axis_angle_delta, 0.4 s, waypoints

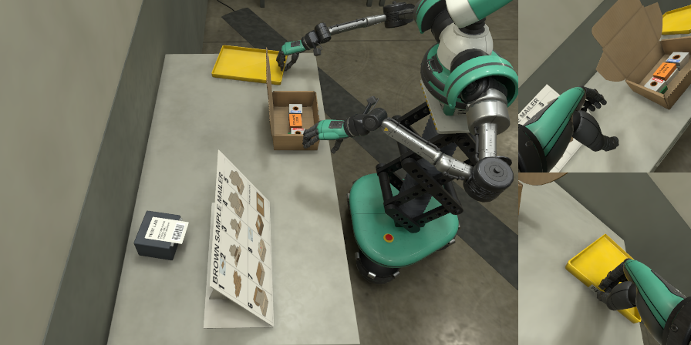R 584 -333 22, 25 -1 -97, 97 -3 25, 0, tips 16 40 124, 21 53 126, 4 52 125, -12 51 122, -28 49 110. L 488 261 175, 18 -6 -98, -92 34 -19, 69, tips 14 -5 124, 21 -89 125, 4 -89 125, -12 -90 122, -28 -91 108. Base. Camera 678 1224 1208, 1 -63 -77, -100 -1 0

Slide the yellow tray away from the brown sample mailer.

right position: 10.0 0.1 0.1; rotation: -0.02 -0.47 0.88 1.6; thumb: 0.2 2.3 -1.0; index: -0.1 -1.5 -0.7; middle: 0.1 -0.5 -0.3; ring: 0.0 -0.2 -0.1; little: 0.0 0.0 0.0
left position: 0.0 0.0 0.0; rotation: -0.82 0.50 -0.26 0.1; gripper: 7.0; thumb: 0.0 0.0 0.0; index: 0.0 0.0 0.0; middle: 0.0 0.0 0.0; ring: 0.0 0.0 0.0; little: 0.0 0.0 0.0
base: 0.0 0.0 0.0
